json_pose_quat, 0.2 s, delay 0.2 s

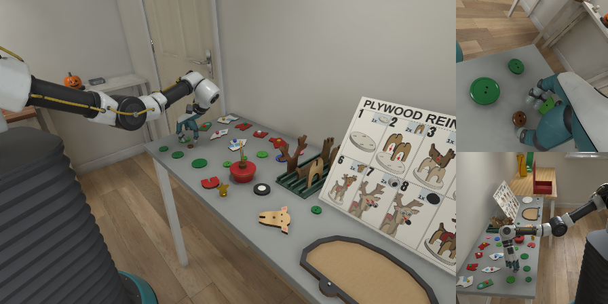R 579 -180 817, 0 0 -100, -11 99 0, 37, tips 15 21 125, 24 73 125, 6 73 125, -10 40 66, -21 39 60. Base. Camera -139 -858 1297, 72 49 -50, 53 -85 -8
{"arm": {"position": [0.579, -0.180, 0.817], "rotation": [0.002, -0.056, 0.998, -0.001], "gripper": 0.037, "thumb": [0.015, 0.021, 0.125], "index": [0.024, 0.073, 0.125], "middle": [0.006, 0.073, 0.125], "ring": [-0.010, 0.040, 0.066], "little": [-0.021, 0.039, 0.060]}, "base": [0.000, 0.000, 0.000]}

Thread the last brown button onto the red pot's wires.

{"arm": {"position": [0.579, -0.181, 0.812], "rotation": [-0.001, -0.055, 0.998, 0.005]}}
